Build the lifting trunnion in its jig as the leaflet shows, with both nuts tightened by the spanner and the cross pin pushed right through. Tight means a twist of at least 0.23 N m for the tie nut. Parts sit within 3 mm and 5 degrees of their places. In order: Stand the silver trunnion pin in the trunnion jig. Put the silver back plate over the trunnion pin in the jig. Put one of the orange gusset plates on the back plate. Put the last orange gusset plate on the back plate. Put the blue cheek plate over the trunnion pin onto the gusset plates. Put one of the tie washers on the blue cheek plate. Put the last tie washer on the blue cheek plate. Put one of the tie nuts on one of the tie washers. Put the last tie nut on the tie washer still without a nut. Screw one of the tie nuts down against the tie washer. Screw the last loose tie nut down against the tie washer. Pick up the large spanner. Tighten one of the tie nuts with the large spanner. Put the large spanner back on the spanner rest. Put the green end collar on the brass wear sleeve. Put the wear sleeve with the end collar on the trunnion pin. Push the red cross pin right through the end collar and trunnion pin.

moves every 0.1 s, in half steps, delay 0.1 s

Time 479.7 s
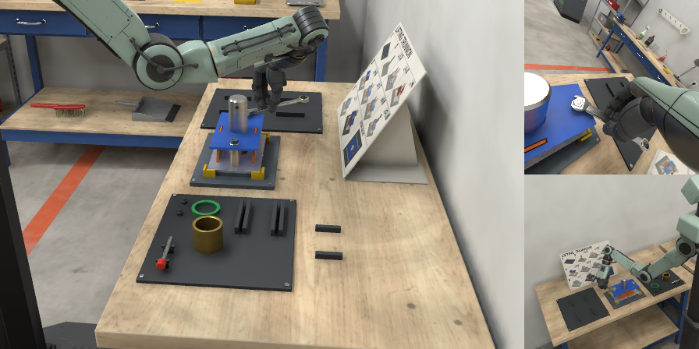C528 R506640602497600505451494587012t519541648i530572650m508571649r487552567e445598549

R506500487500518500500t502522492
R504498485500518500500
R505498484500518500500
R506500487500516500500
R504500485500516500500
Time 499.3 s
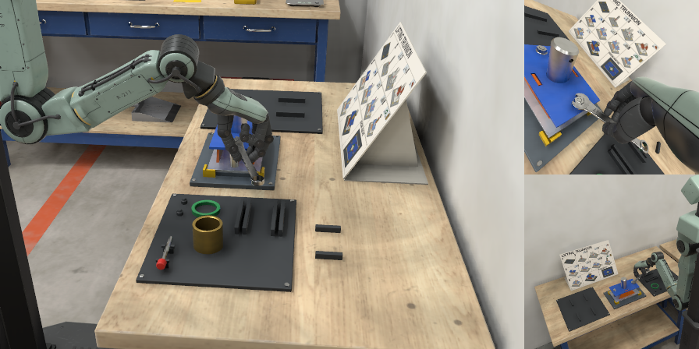C528 R491641534505600502595494530012t520541648i531572650m508571650r487552567e383619530

R488500498500514500500
R484500497500516500500
R484500497499514502500
R488498498499508502500
hold
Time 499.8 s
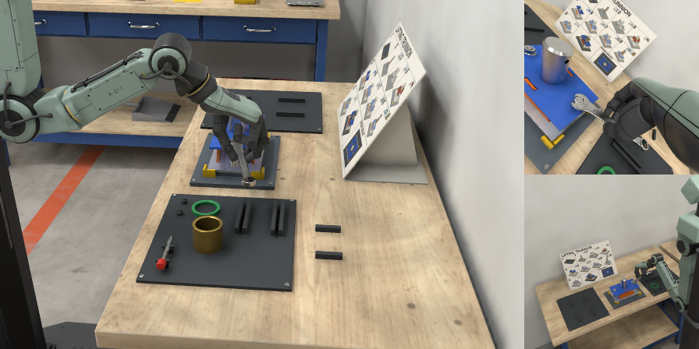C528 R489641534506600501598494518012t519541648i531572650m508572650r487552567e379619531

hold
R500502500502490501500
R504500501502482501500
R509498502500480500500
R510498503500482500500
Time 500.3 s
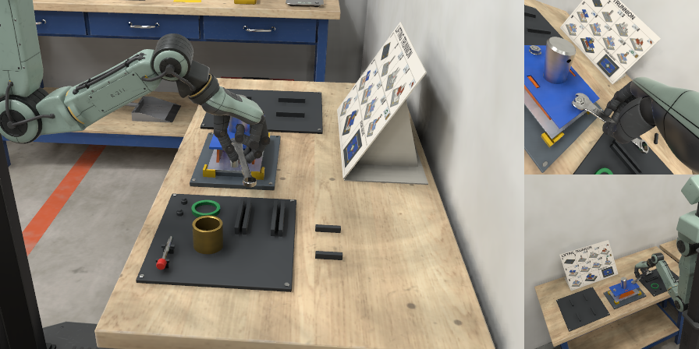C528 R490641534505600502596494528012t520541648i531572650m508571650r487552567e382619531

R507498504500488500500
hold
hold
hold
R504500493
